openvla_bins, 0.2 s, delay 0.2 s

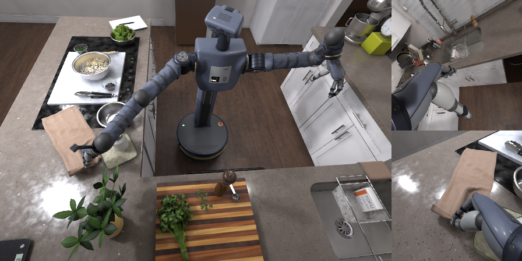R -526 164 901, -34 86 38, -66 -51 56, 0, tips 15 40 126, 16 54 126, 7 45 63, -10 43 56, -22 42 51. L 617 -212 918, -8 53 85, -50 -76 42, 96, tips 15 12 123, 21 -106 124, 4 -106 125, -13 -107 122, -28 -104 102. Camera 965, 7 -53 -85

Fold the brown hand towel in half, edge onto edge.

131 134 130 127 128 128 0 128 128 128 128 128 128 128 128 128 128 128 128 128 128 128 128 128 128 128 128 128 255 128 128 128 128 128 128 128 128 128 128 128 128 128 128 128
